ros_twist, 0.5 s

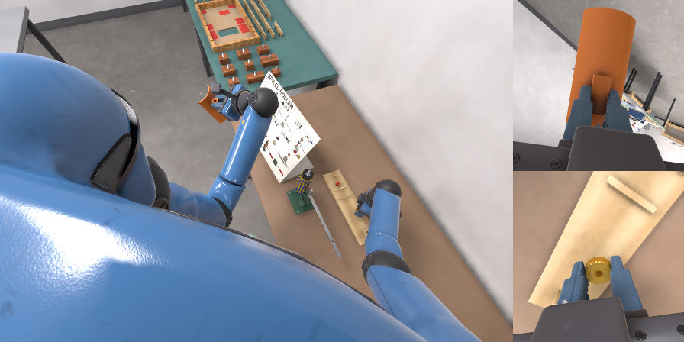R 548 -197 830, 0 0 -100, 100 3 0, 28. L 471 408 1200, 14 82 -56, -95 -6 -31, 17. Base. Camera 85 32 1747, 39 23 -89, 51 -86 0

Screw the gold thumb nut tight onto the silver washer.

right_twist: {linear: {x: -0.015, y: 0.075, z: 0.159}, angular: {x: 0.01, y: 0.01, z: 0.49}}
right_gripper: {position: 0.022}
left_twist: {linear: {x: 0.000, y: 0.000, z: 0.000}, angular: {x: 0.00, y: 0.00, z: 0.00}}
left_gripper: {position: 0.010}
cmd_vel: {linear: {x: 0.000, y: 0.000}, angular: {z: 0.000}}
